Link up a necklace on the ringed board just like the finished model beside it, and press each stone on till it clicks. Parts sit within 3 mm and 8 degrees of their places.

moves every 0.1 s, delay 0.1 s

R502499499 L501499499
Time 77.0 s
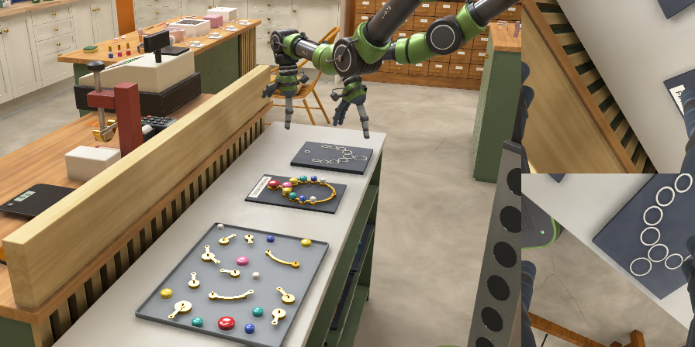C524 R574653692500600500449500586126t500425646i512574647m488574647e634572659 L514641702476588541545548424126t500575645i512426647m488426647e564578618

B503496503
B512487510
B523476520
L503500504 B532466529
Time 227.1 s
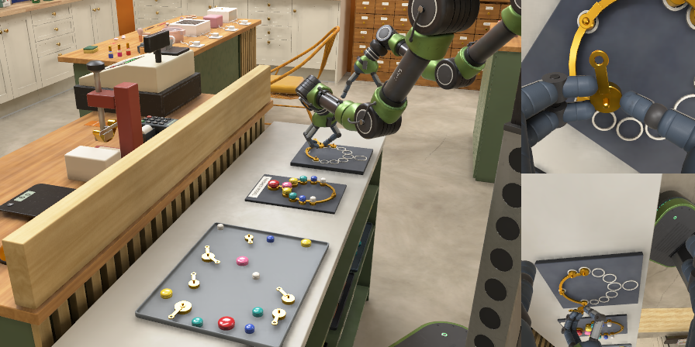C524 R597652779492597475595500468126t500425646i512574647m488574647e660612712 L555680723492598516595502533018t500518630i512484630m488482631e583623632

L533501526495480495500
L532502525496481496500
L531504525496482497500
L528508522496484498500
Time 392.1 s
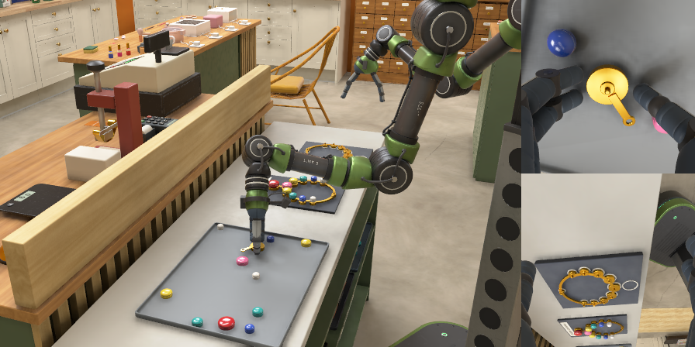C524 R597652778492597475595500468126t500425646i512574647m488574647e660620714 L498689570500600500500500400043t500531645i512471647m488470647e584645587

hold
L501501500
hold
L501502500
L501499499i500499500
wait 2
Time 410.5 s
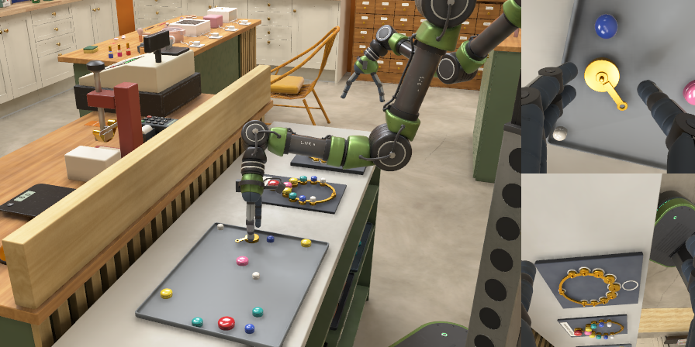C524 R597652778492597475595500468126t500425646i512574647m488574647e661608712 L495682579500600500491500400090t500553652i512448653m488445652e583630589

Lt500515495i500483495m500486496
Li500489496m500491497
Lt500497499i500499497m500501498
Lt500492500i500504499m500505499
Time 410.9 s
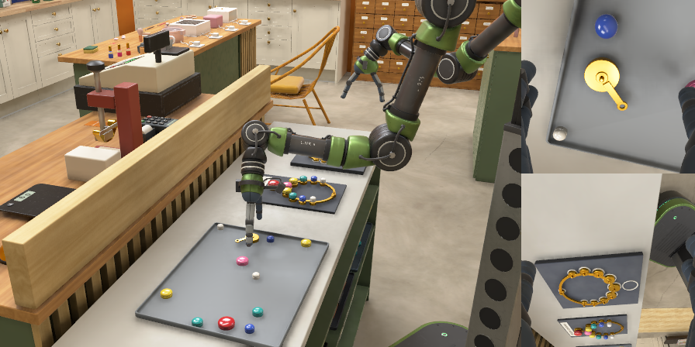C524 R597652778492597475595500468126t500425646i512574647m488574647e661608712 L495682579500600500491500400126t500574646i512428648m488427647e583630589

Lt500494502i500504501m500504501
Lt500498499i500502499m500501499
Lt500497499i500503499m500504499
Lt500498499m500503499
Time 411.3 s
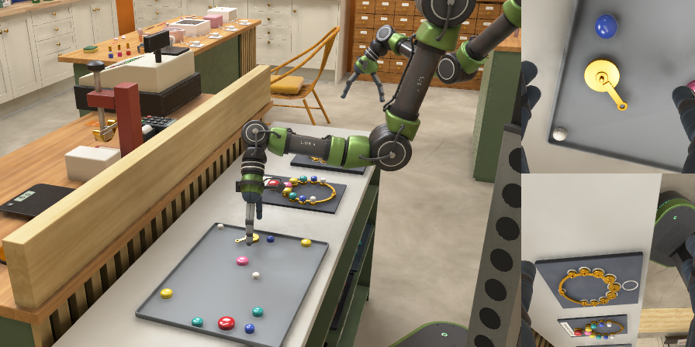C524 R597652778492597475595500468126t500425646i512574647m488574647e661608712 L495682579500600500491500400118t500568646i512433647m488432647e583630589

Lt500497500i500503500m500504500
Lt500492501i500506501m500506501
Lt500485502i500512502m500511502
Lt500494500i500508500m500507500
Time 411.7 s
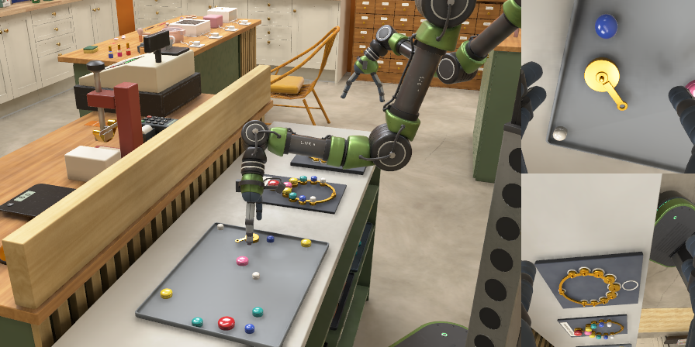C524 R597652778492597475595500468126t500425646i512574647m488574647e661608712 L495682579500600500491500400097t500556647i512442648m488442648e583630589

Lt500500499i500500499m500500499
Lt500494500i500505500m500506500
Lt500499499i500502499m500501499
Lt500497500i500504500m500504500
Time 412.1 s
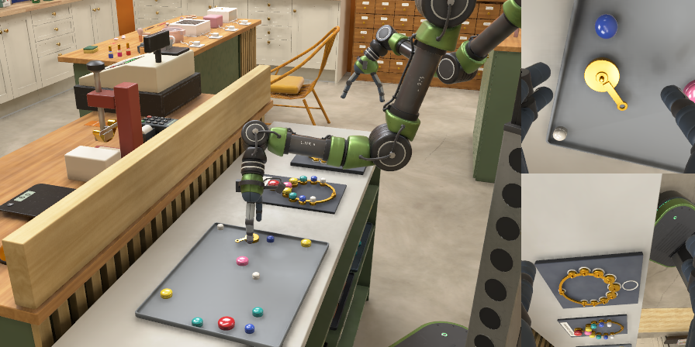C524 R597652778492597475595500468126t500425646i512574647m488574647e661608712 L495682579500600500491500400090t500553646i512446647m488446647e583630589

Lt500501499i500499499m500499499
Lt500490500i500507500m500507500
Lt500499500i500502500m500502500
Lt500492500i500507500m500507500
Lt500497500m500504500
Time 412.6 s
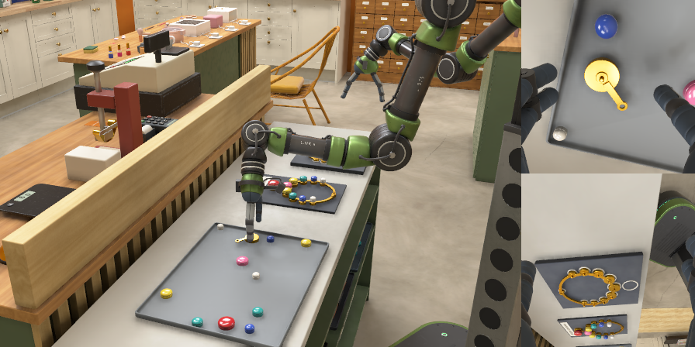C524 R597652778492597475595500468126t500425646i512574647m488574647e661608712 L495682579500600500491500400083t500549646i512450647m488449647e583630589

Li500505500m500510496
L501500500t500496497i500505499m500505500
Lt500496496i500505497m500505496
Lt500497497m500501500
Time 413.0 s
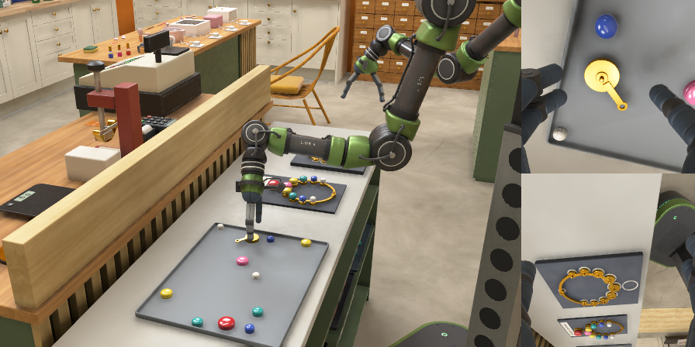C524 R597652778492597475595500468126t500425646i512574647m488574647e661608712 L495683579500600500491500400069t500544644i512456646m488457645e583630589

Lt500494500i500504501m500506497
Lt500497496i500504495m500503495
L501500500t500489487i500511487m500511487
L501501500i500510486
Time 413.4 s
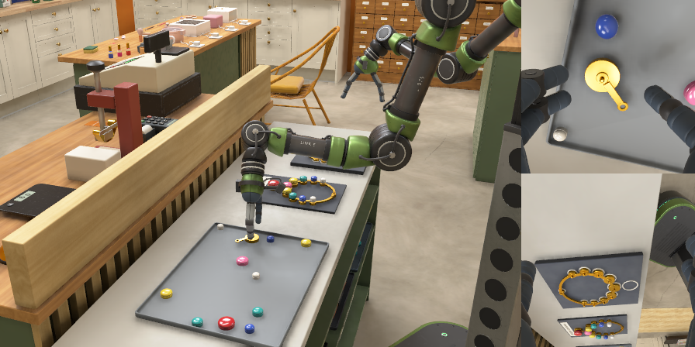C524 R597652778492597475595500468126t500425646i512574647m488574647e661608712 L495683580500600500491500400056t500538639i512464640m488464639e583630589

L501503500t500497497i500499500m500500499
L501505499t500494498i500503500m500504498
L501506499t500501499i500499499m500499499
L501507499t500494495i500507494m500506496
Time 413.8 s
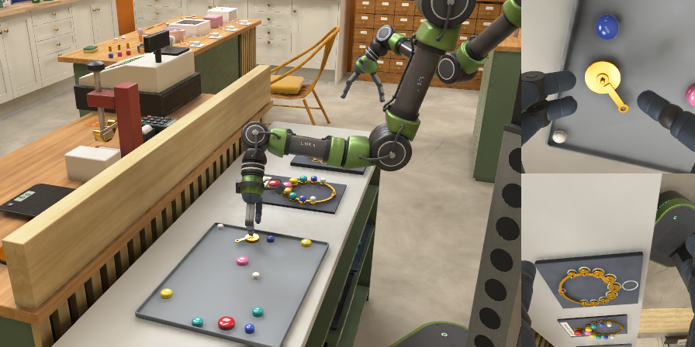C524 R597652778492597475595500468126t500425646i512574647m488574647e661608712 L495684580500600500491500400046t500531633i512467637m488468634e583630589

L501508499t500491494i500508494m500507496
L501508499t500501498i500500497m500500498
L501507499i500498499
L501505499
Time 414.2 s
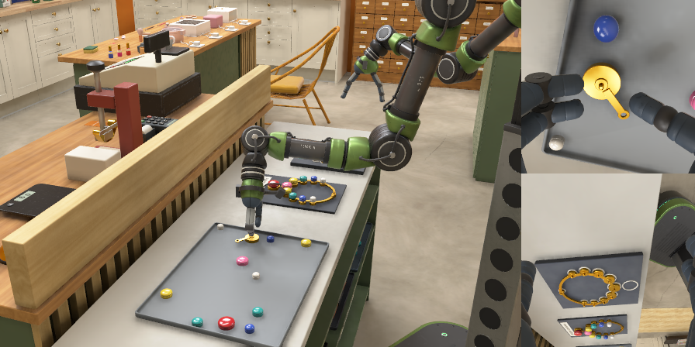C524 R597652778492597475595500468126t500425646i512574647m488574647e661608712 L495687579500600500491500400039t500528629i512472630m488472630e583630589

Lt500503501
hold
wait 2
L500502500
L500504501
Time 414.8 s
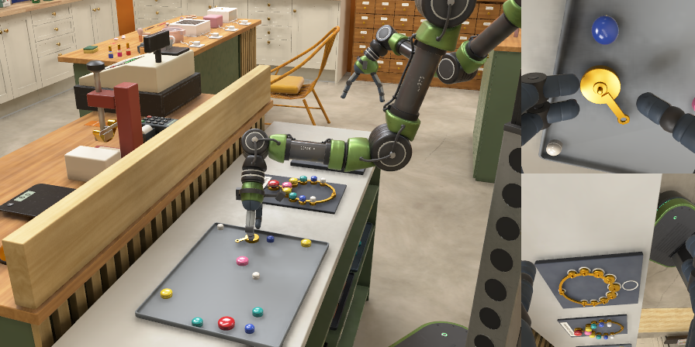C524 R597652778492597475595500468126t500425646i512574647m488574647e661608712 L495688579500600500491500400044t500531630i512470630m488470630e583630589

L499506501
L500506500
L501506500
L501506500
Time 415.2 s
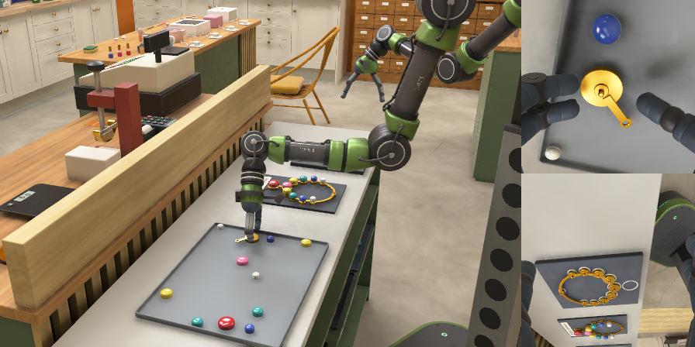C524 R597652778492597475595500468126t500425646i512574647m488574647e661608712 L495691580500600500491500400044t500531630i512470630m488470630e583630589

L501506500
L501505499
L501504497
L501502495
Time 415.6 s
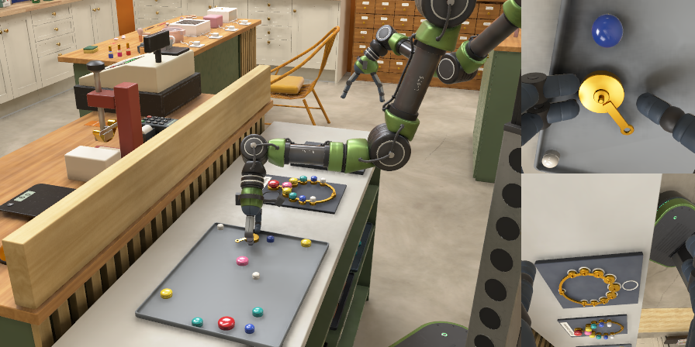C524 R597652778492597475595500468126t500425646i512574647m488574647e661608712 L495693580500600500491500400044t500531630i512470630m488470630e583630589

L501501494
L500500494
L500501495
hold
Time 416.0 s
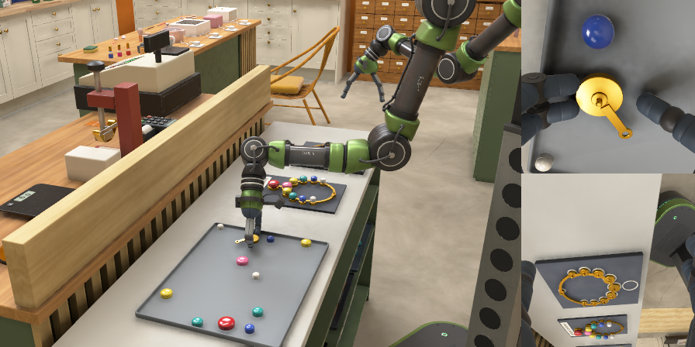C524 R597652778492597475595500468126t500425646i512574647m488574647e661608712 L495693578500600500491500400044t500531630i512470630m488470630e582630589

L501501498
hold
L501501499
hold
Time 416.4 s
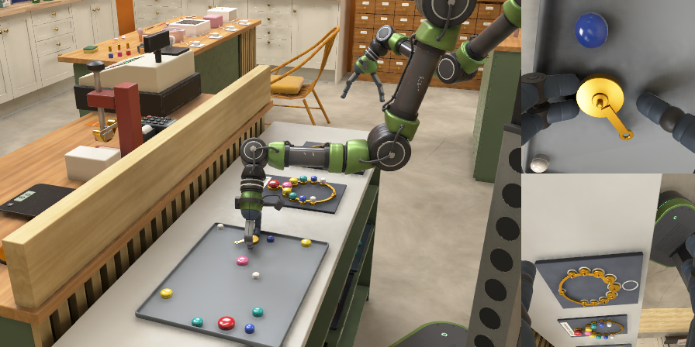C524 R597652778492597475595500468126t500425646i512574647m488574647e661608712 L495694577500600500491500400044t500531629i512470630m488470630e582630589

L501501500
L501502500
hold
L501499500
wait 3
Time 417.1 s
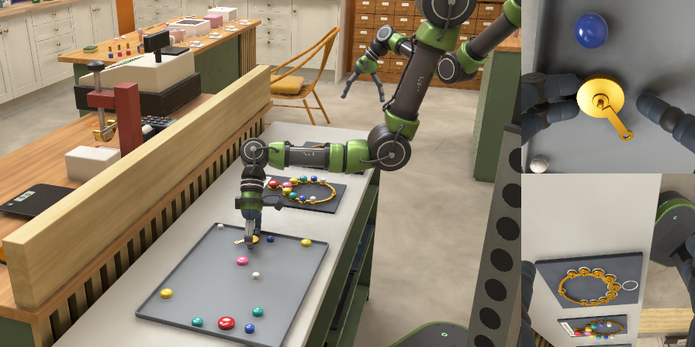C524 R597652778492597475595500468126t500425646i512574647m488574647e661608712 L495694577500600500491500400044t500531629i512470630m488470630e582630589

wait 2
L501500500
hold
Lt500495500i500505500m500505500
hold
Lt500495500i500505500
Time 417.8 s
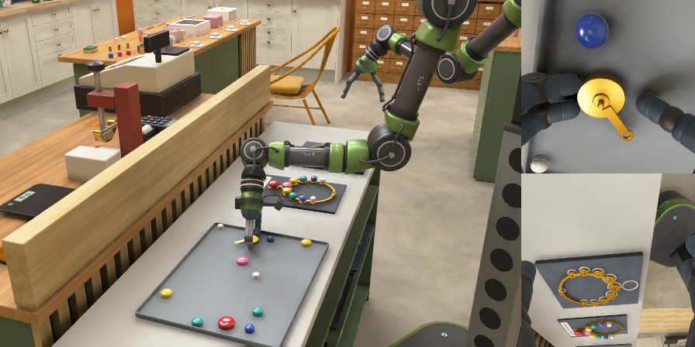C524 R597652778492597475595500468126t500425646i512574647m488574647e661608712 L495694577500600500491500400037t500528629i512474630m488474630e582630589

Lt500495500i500505500m500505500
Lt500495500i500505500m500505500
Lt500495500i500505500
Lt500499500i500501500m500501500
L501501500t500497498i500501499m500501499
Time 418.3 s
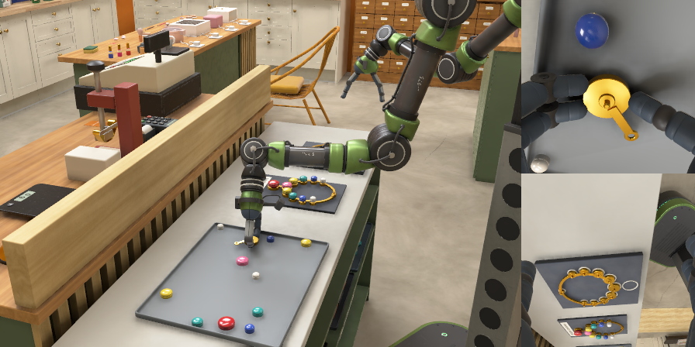C524 R597652778492597475595500468126t500425646i512574647m488574647e661608712 L495694577500600500491500400031t500525630i512477631m488476631e582630589

Lt500495497i500503498m500503498
Lt500494497i500504498
Lm500504499
Li500504499
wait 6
L501499499
L501498500
L502494500500501500500
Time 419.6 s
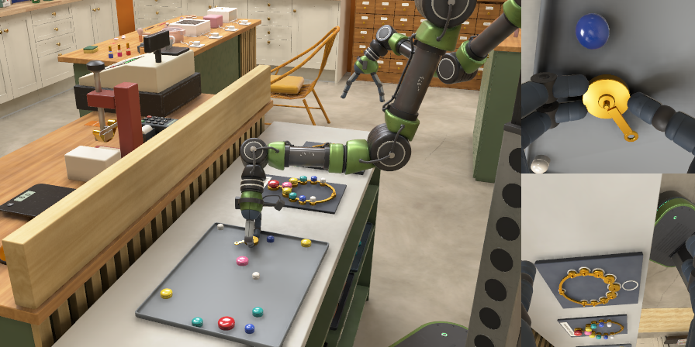C524 R597652778492597475595500468126t500425646i512574647m488574647e661608712 L495694577500600500491500400030t500524629i512477630m488477630e582630589

L502490502
L503490506500502500500
L505493511500504500500
L507497514500505500500
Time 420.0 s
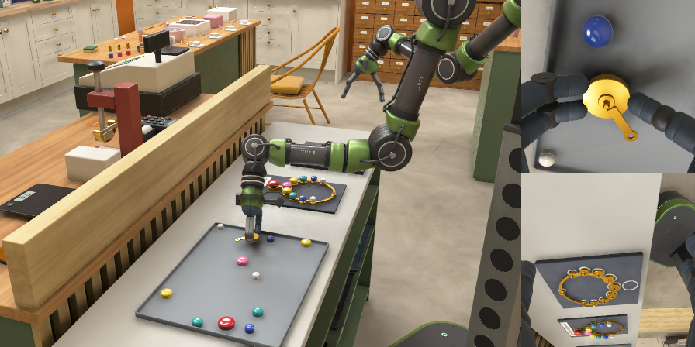C524 R597652778492597475595500468126t500425646i512574647m488574647e661608712 L495691579500600500488500401030t500524629i512477630m488477630e584630589

L508498515500505500500
L508499515500505500500
L507499515500505500500
L507499516500505500500
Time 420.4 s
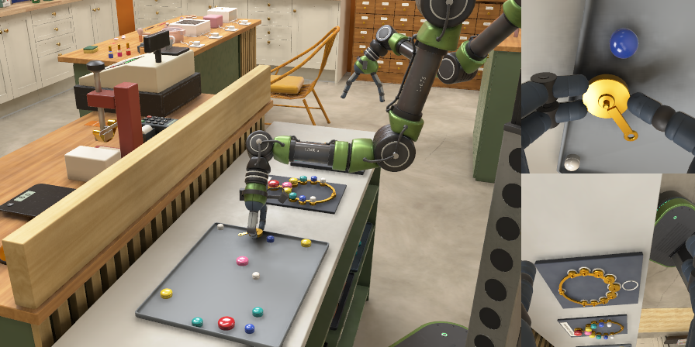C524 R597652778492597475595500468126t500425646i512574647m488574647e661608712 L498691585500600500482500402030t500524629i512477630m488477630e587631590

L507499516501505500500
L507500516501505500500
L507500514501505500500
L505501510
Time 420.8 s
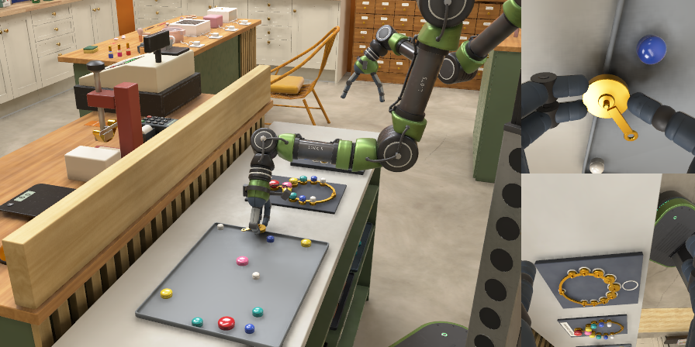C524 R597652778492597475595500468126t500425646i512574647m488574647e661608712 L500691590500600500476500403027t500522628i512478630m488478630e589631590

Lt500496499i500504499m500504499
L501501501t500497499i500503499m500503499
L501501500500500500500t500499501i500501500m500501500
hold
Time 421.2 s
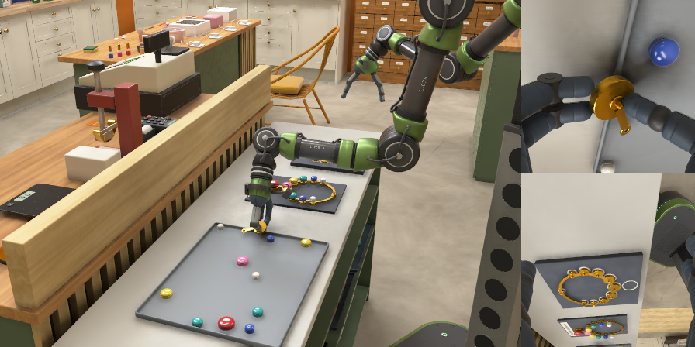C524 R597652778492597475595500468126t500425646i512574647m488574647e661608712 L500691591500600500475500403021t500520627i512482629m488481629e589631590

hold
L501499500
hold
hold
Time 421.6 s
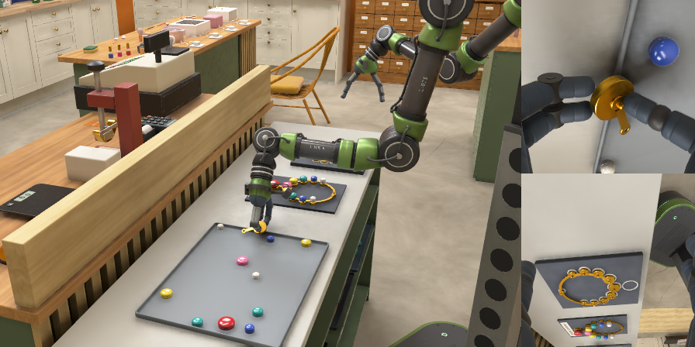C524 R597652778492597475595500468126t500425646i512574647m488574647e661608712 L500691591500600500475500403022t500520628i512481629m488481629e589631590

Lt500498499i500501500m500501500
hold
L501499500
Lt500497500m500501500
Li500501500m500502500
Lt500497499i500502499
Lt500499499i500501500m500501500
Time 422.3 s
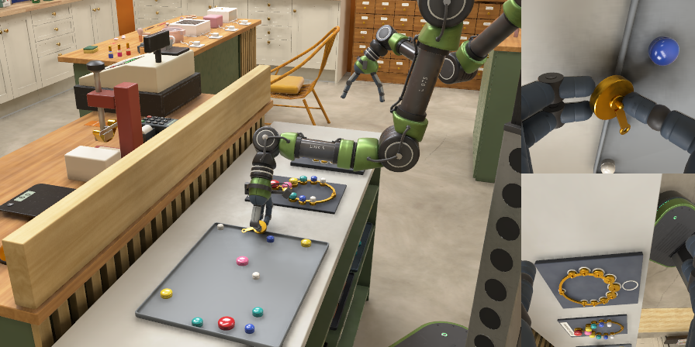C524 R597652778492597475595500468126t500425646i512574647m488574647e661608712 L500691591500600500475500403021t500520629i512482630m488481630e589631590

Lt500500499i500499500m500499500
Lt500502500i500498500m500498500
Lt500502500m500498500
Li500498500
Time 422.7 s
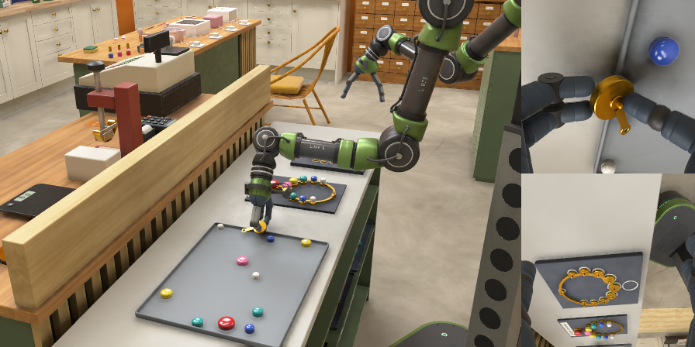C524 R597652778492597475595500468126t500425646i512574647m488574647e661608712 L500691592500600500475500403023t500521628i512481630m488480630e589631590

Li500499500
Lt500502500i500498500m500498500
hold
Li500498500m500498500
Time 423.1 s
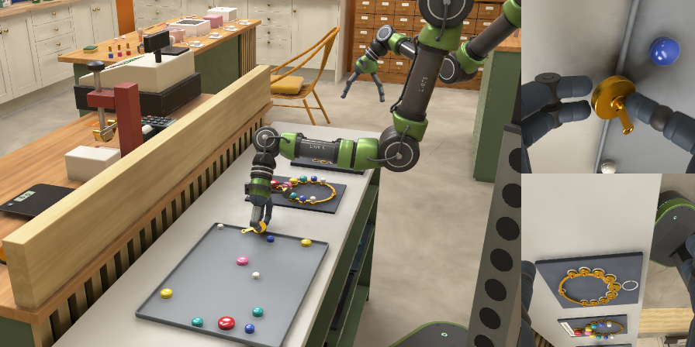C524 R597652778492597475595500468126t500425646i512574647m488574647e661608712 L500691592500600500475500403026t500523628i512479630m488479630e589631590

hold
hold
Li500499500
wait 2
Lt500502501i500498501m500497500
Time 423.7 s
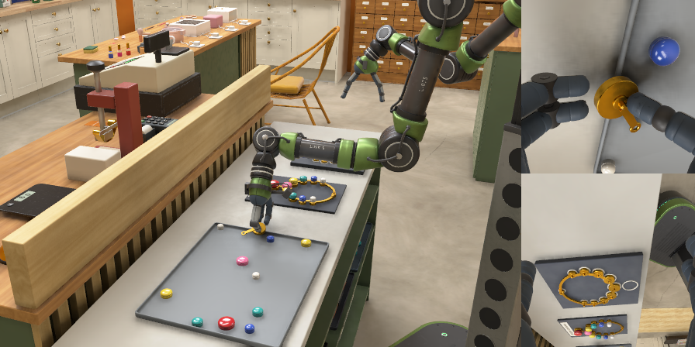C524 R597652778492597475595500468126t500425646i512574647m488574647e661608712 L500691592500600500475500403029t500524628i512477630m488477630e589631590

L501500499t500503501i500497501
L500501499501501500500t500504501i500496500m500496500
L500500498503503500500i500497500
L500498498505504500500t500504500i500496500m500496500
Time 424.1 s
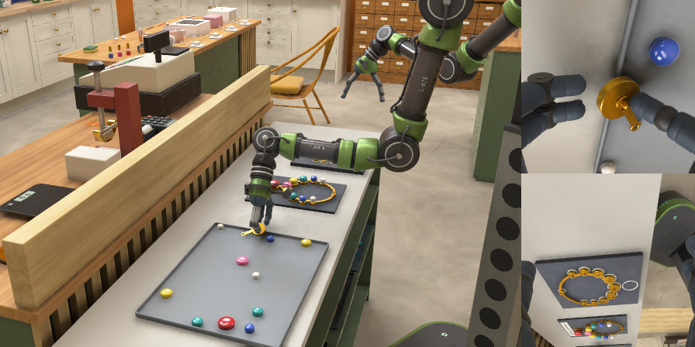C524 R597652778492597475595500468126t500425646i512574647m488574647e661608712 L500691591500600501474501403036t500527629i512474630m488474630e589631590

L500497497506505500500
L500498496507505500500
L500499496507505499500
L499500496508506499500
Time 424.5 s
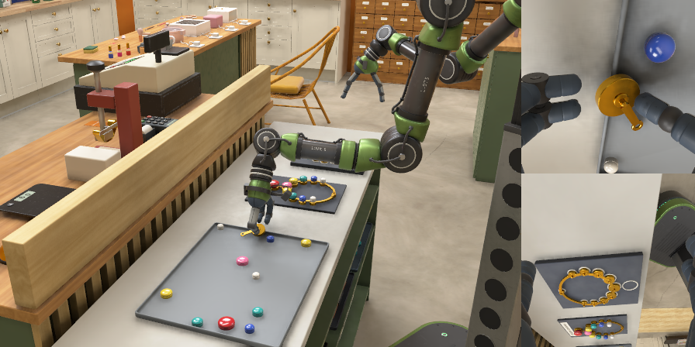C524 R597652778492597475595500468126t500425646i512574647m488574647e661608712 L500691591501600509468509406041t500530629i512471630m488471630e591631589

L499500497507506499500
L499501497507506499500
L500502497506505499500
L500502497506504499500
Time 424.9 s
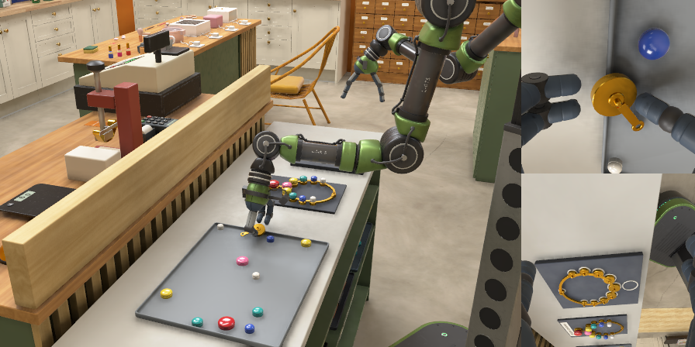C524 R597652778492597475595500468126t500425646i512574647m488574647e661608712 L499691590503598517462517409042t500530629i512471630m488471630e590631588

L500502497
hold
L501501499501500500500
hold
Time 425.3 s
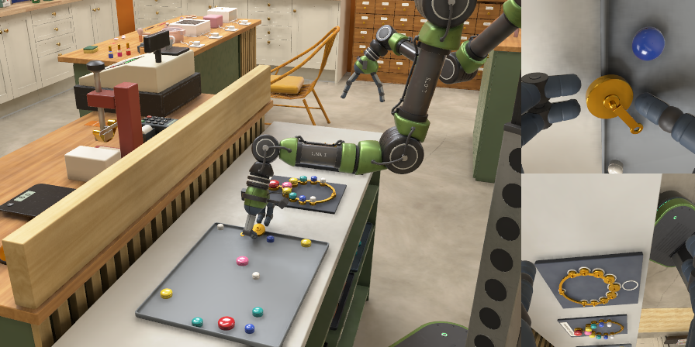C524 R597652778492597475595500468126t500425646i512574647m488574647e661608712 L499692589504598521460521411042t500530629i512471630m488471630e590631588

hold
hold
L500499499501500499500
L499499498
L499499497502500499500
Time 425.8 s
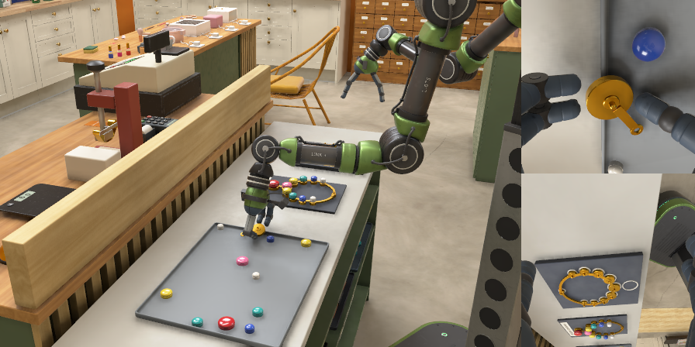C524 R597652778492597475595500468126t500425646i512574647m488574647e661608712 L499692589505597522460522411042t500530629i512471630m488471630e590631588

L499499497
L500499497502500500500
Lt500501501
hold
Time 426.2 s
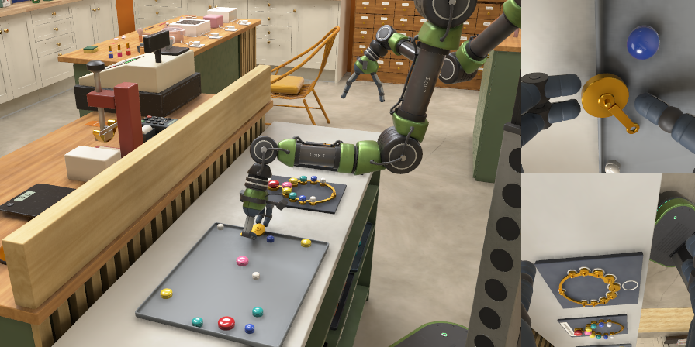C524 R597652778492597475595500468126t500425646i512574647m488574647e661608712 L499692588506597524461524411041t500530629i512471630m488471630e589631588

Lt500497501i500504500m500504500
Lt500495500i500505500m500505500
Lt500495500
Lt500495500i500505500m500505500
Lt500495500i500505500m500505500
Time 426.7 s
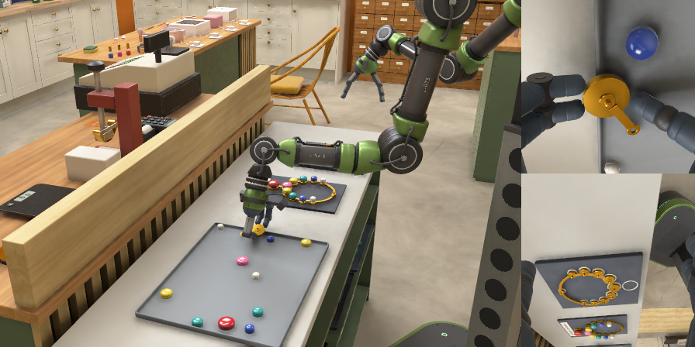C524 R597652778492597475595500468126t500425646i512574647m488574647e661608712 L499692588506597524461524411033t500525629i512476630m488475630e589631588

Lt500499500i500505500
Lt500499499i500501500m500500501
Lt500497498i500501499m500501499
Lt500494497i500502498m500502498
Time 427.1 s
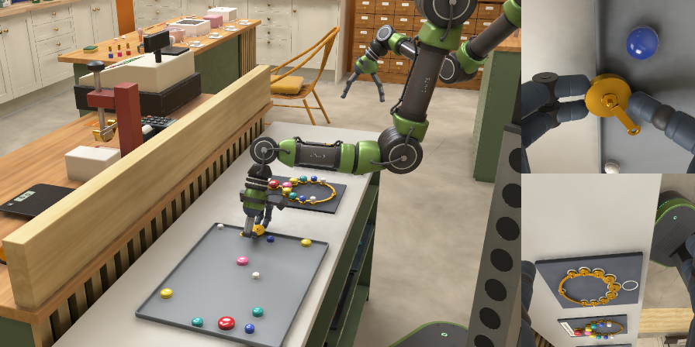C524 R597652778492597475595500468126t500425646i512574647m488574647e661608712 L499692588506597524461524411030t500524629i512477631m488477631e589631588

L500500500t500494497i500504498m500504498
Lt500496499m500503499
Li500502500m500502500
Lt500498500i500503500m500502500
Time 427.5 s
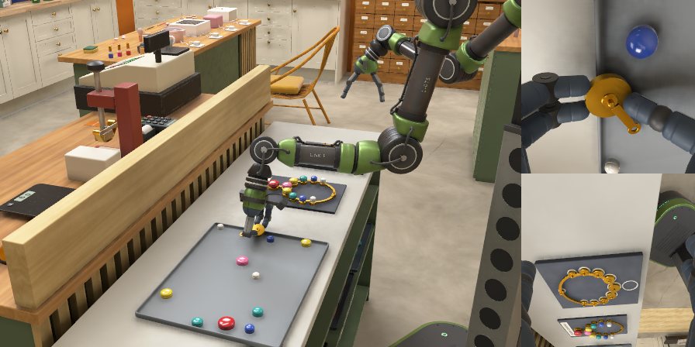C524 R597652778492597475595500468126t500425646i512574647m488574647e661608712 L499692588505597524461524411025t500521628i512478630m488478630e589631588

Lt500497499i500503499
L501501500t500496499i500504499m500503499
Lm500504499
hold
Li500504499
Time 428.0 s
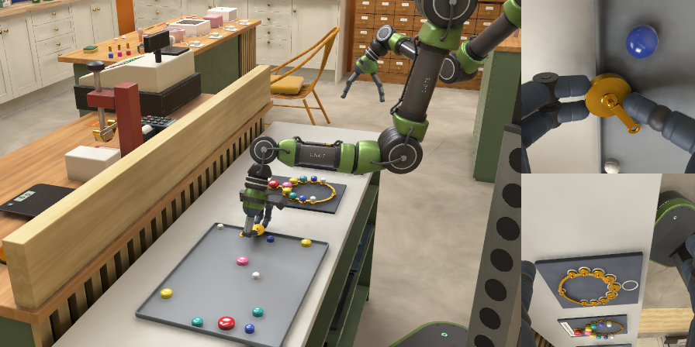C524 R597652778492597475595500468126t500425646i512574647m488574647e661608712 L499692588505597524461524411025t500520628i512478630m488479630e589631588

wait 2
L501500500
L501499500
L501498500
L501497500
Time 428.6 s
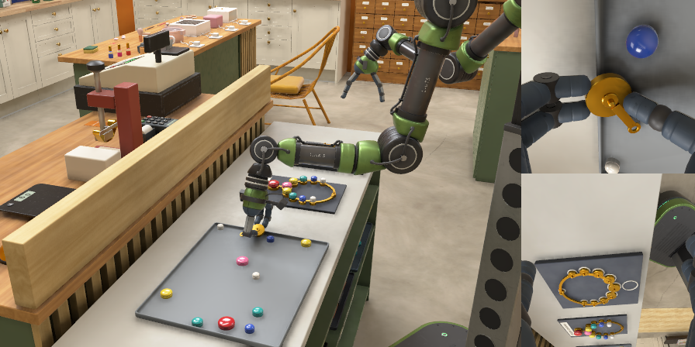C524 R597652778492597475595500468126t500425646i512574647m488574647e661608712 L499691589505597524461524411025t500521628i512479630m488479630e589631588

L501496500
L501495500t500494498
L501495500
L501496500
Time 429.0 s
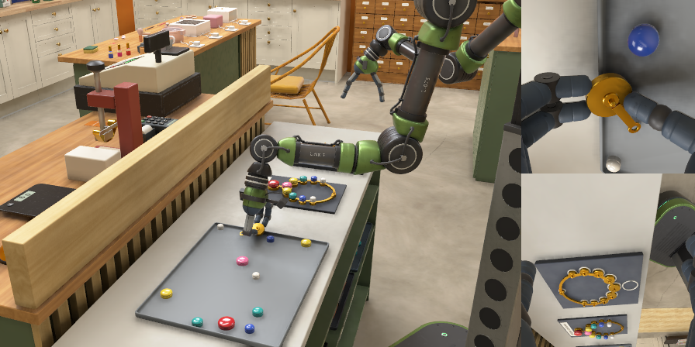C524 R597652778492597475595500468126t500425646i512574647m488574647e661608712 L499690589506597524461524411024t500521629i512479630m488480630e589631588

hold
hold
hold
L501498499500501500500
L501497500499501500500
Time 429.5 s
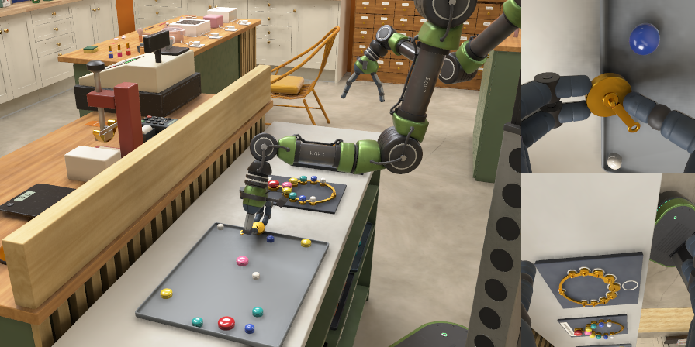C524 R597652778492597475595500468126t500425646i512574647m488574647e661608712 L499690589506597524460524411024t500521629i512479630m488479630e589631588

L502495502498502500500
L503493505498503500500
L506489508496505501500
L508485511495506501500
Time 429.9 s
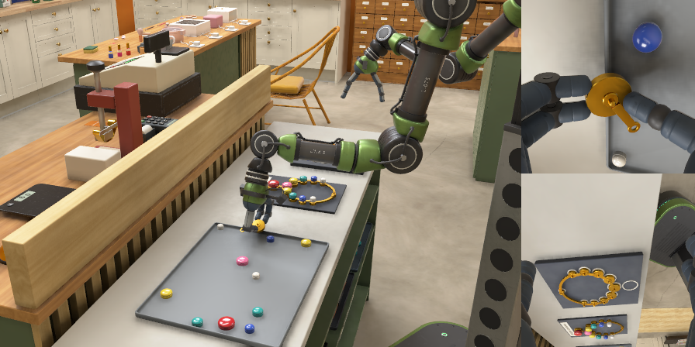C524 R597652778492597475595500468126t500425646i512574647m488574647e661608712 L499688590506598521457522412024t500521629i512479630m488479630e590631588

L512484516494508502500
L514484519494510502500
L517487522495512502500t500494496
L519490523496513502500
